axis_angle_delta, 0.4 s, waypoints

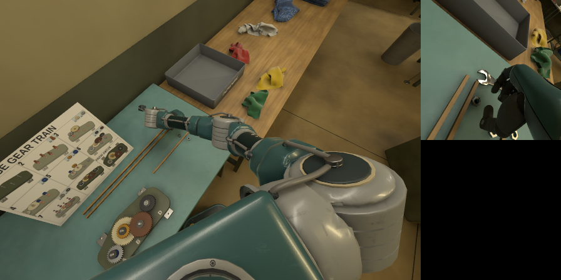R 599 -66 878, -1 -1 -100, 49 -87 0, 13, tips 17 27 106, 18 67 107, 7 44 75, -10 40 66, -21 39 59. Base. Camera 112 -28 1614, 40 -19 -90, -43 -90 0

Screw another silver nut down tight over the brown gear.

position: 0.9 0.9 -3.4; rotation: 0.08 -0.14 0.99 3.0; gripper: 1.3; thumb: 0.1 0.0 -0.1; index: 0.0 0.0 0.0; middle: 0.0 0.0 0.0; ring: 0.0 0.0 -0.1; little: 0.0 0.0 0.0
base: 0.0 0.0 0.0
